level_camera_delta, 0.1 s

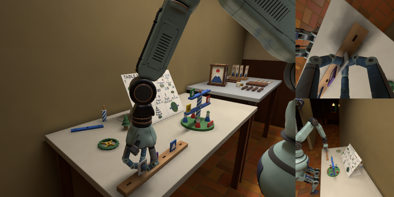R -14 359 483, 0 100 0, -77 0 64, 3, tips 0 -13 133, 7 5 132, -6 5 132. Base. Camera 393, 1 26 96, 100 -2 0

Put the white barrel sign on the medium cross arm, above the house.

R501484500500500500497t500504497i497497497m504497497
